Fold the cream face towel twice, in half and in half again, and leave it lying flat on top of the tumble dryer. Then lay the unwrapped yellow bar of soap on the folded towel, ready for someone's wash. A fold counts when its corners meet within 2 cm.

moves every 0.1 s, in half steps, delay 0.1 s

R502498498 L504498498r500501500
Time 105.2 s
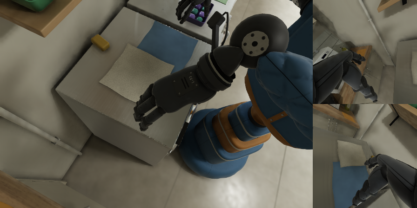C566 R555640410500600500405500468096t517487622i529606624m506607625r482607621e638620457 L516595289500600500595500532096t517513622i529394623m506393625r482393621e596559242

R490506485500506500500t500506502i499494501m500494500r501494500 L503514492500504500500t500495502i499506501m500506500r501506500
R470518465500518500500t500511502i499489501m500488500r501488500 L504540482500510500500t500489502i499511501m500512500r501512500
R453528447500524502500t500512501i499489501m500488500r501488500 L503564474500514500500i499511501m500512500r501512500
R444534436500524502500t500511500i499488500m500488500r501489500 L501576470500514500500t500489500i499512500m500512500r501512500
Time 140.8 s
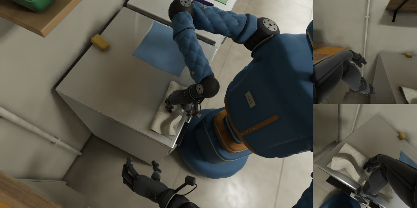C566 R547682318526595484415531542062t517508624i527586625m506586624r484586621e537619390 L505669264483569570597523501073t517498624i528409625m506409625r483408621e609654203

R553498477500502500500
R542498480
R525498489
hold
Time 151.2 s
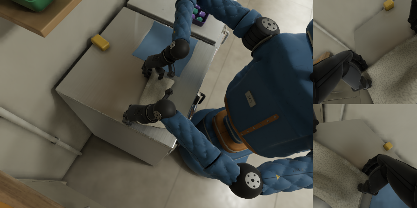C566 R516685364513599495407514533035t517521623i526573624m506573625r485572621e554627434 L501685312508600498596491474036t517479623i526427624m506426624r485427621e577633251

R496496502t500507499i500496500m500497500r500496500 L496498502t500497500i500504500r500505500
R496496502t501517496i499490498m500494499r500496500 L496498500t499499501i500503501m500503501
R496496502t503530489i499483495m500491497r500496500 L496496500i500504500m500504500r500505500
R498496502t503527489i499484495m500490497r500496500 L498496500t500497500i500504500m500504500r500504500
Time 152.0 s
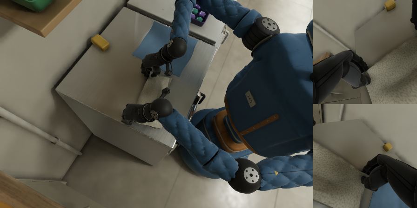C566 R514685365513599495407514533002t518543619i525561623m506562623r486562621e555627434 L498685312508600498596491474018t517471624i525437625m506436624r486438621e577633255

R496496502t502518492i499485495m500491497r500496500 L498496502t500495500i500505500r500505500
R498496502 L498496500t500495500i499505500m500505500r500505500
R498496502t502519491r500498500 L498496500t500495500i499506500m500505500r500505500
Ri499484494m500491497r500498500 Lt500494500i499506500m500505500r500506500
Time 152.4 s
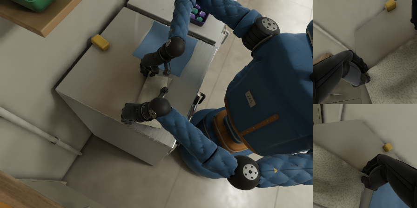C566 R513685365513599495407514533001t518543619i525560623m506561623r486558621e555627434 L497685313509600498596491474010t516467624i525442625m506440624r487443621e577633256

Rt503520491 Lt500494500i499508499m500505500r501506500
Ri499483494m500490497 L502498498t500493499i499509498m500505500r501506500
Rt503521490r500498500 Lt501496499m500506500
Ri499482493m500490496 Li500504499m500507499
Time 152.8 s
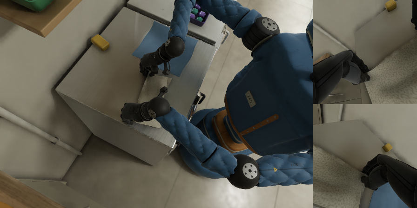C566 R512685365513599495407514533000t518543620i525560624m506560624r487557621e555627434 L497684313508600498596491474003t516465625i524446626m506445626r487451621e577633257

Rt503522489m500489496r500498500 Lt501492498i500505498m500504498
Lt502479493i499512495m500506496
Ri498482493 Lt504467487i498519492m500509495
Rr500499500 L504498496t506461481i498523489m500512493
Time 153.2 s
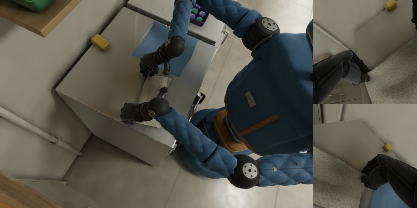C566 R512685365513599495407514533000t518543620i525560624m506560625r487555621e555627434 L497685313508600498596491474002t516465625i524446626m506446626r487452621e577633257

Rt503523489i498481493 Lt506462482
Rm500489495 L504498496
Rr500499500
Rt503524488i498480492m500488495
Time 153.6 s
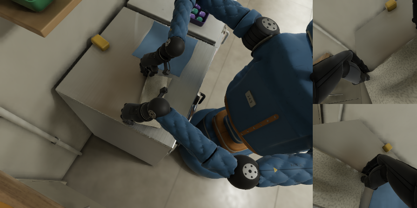C566 R512685365513599495407514533000t518543621i525559625m506559625r487553621e555627434 L497685313508600498596491474001t516463624i524446626m506446626r487452621e577633256

Rr500499500
R504488500 L506488499
R508472499502498500500t503525487r500499500 L508474497500498502500
R517454496 L515454494500498504500
R529438489500500500500 L525438491500500504500
R540428484500502500500e497472494 L536428486502502504500
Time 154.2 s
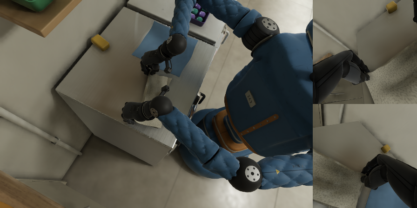C566 R514678365513599496406514532000t518543621i525559625m506559625r487552621e555624434 L499678312507600498597493475000t515463624i524447626m506446626r487452621e577629252

R548420479500502500500e493466487 L546422483502504504500
R555418478500504500500e492462483 L552418479502504504500
R559422476e490460479 L555420478502504504500
R557430478500502498500 L550430479502504504500
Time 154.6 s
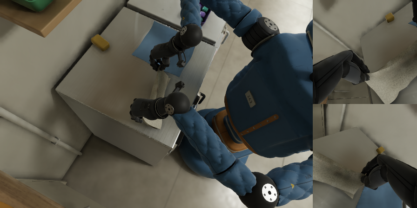C566 R525662361513599495407514534000t518543621i525559625m506559625r487552621e554616431 L508662308503600499596497473000t515463624i524447626m506446625r487452621e581620240

R548442481500502498500e496458479 L544442483502502504500
R534458485e500458480 L531458489502502502500
R519472490502502500500e501466488 L519472492
R511484495e499484492 L511484495
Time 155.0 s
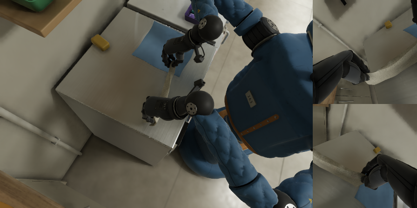C566 R533651357513599495408514535000t518543621i525559625m506559625r487552621e554608428 L516651305500600500596500471000t515463624i524447626m506446625r487452621e584616234

R506492499e498496496
hold
L502496500
hold
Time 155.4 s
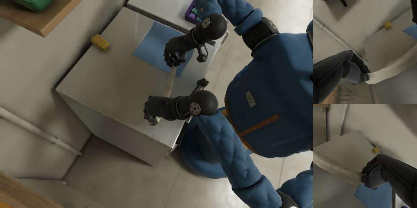C566 R534650357513599495408514536000t518543621i525559625m506559625r487552621e554607428 L516650305500600500596500471000t515463624i524447626m506446625r487452621e584615234

hold
hold
hold
hold
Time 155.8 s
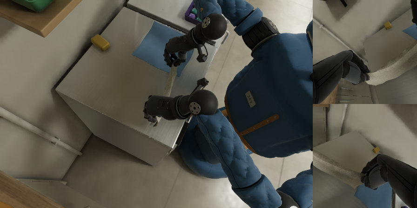C566 R534650357513599495408514536000t518543621i525559625m506559625r487552621e554607428 L516650305500600500596500471000t515463624i524447626m506446625r487452621e584615234

hold
hold
hold
hold
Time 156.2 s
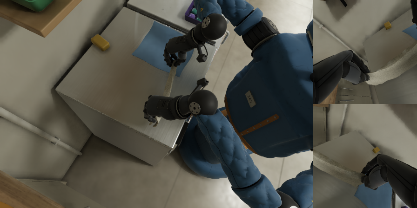C566 R534650357513599495408514536000t518543621i525559625m506559625r487552621e554607428 L516650305500600500596500471000t515463624i524447626m506446625r487452621e584615234

hold
hold
hold
hold
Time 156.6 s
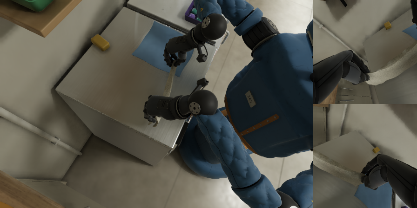C566 R534650357513599495408514536000t518543621i525559625m506559625r487552621e554607428 L516650305500600500596500471000t515463624i524447626m506446625r487452621e584615234

hold
hold
hold
hold
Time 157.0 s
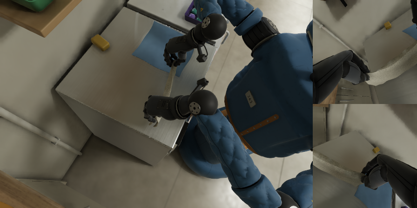C566 R534650357513599495408514536000t518543621i525559625m506559625r487552621e554607428 L516650305500600500596500471000t515463624i524447626m506446625r487452621e584615234

hold
hold
hold
hold
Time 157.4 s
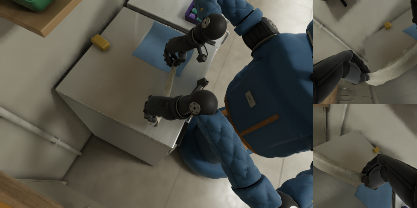C566 R534650357513599495408514536000t518543621i525559625m506559625r487552621e554607428 L516650305500600500596500471000t515463624i524447626m506446625r487452621e584615234

hold
hold
R496504502 L496506502
R489512505500502500500 L485514504500502502500
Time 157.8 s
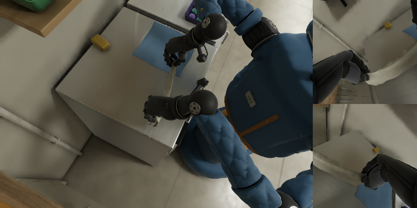C566 R534650357513599495408514536000t518543621i525559625m506559625r487552621e554607428 L516650305500600500596500471000t515463624i524447626m506446625r487452621e583615234

R479520512 L475522509
R470526515500502500500 L466524515500502502500
R464532516 L462530518502502502500
R462538518500502500500 L460538518502502502500m500512494
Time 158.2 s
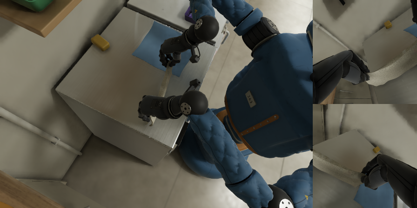C566 R528655360513599495408514537000t518543621i525559625m506559625r487552621e555612431 L509655308499600500595501469000t515463624i524447626m506446625r487452621e581619240

R462544518 L458544518
R462548518500502502500 L458548520502502504500
R462554518e503522508 L460554518e490522541
R464558518500502502500 L462558516502502504500e489522545
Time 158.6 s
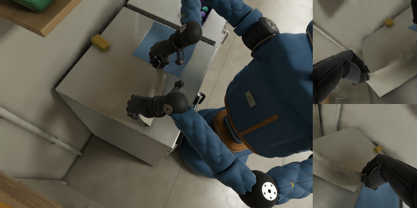C566 R519666364513599495409514538000t518543621i525559625m506559625r487552621e555617433 L500666312498600501595502468000t515463624i524447626m506446625r487452621e578625248

R466554517 L462554516501502506500
R470552515500502500500 L466554517501502506500
R474546513 L472546513
R479538510500502502500 L479538508501502506500
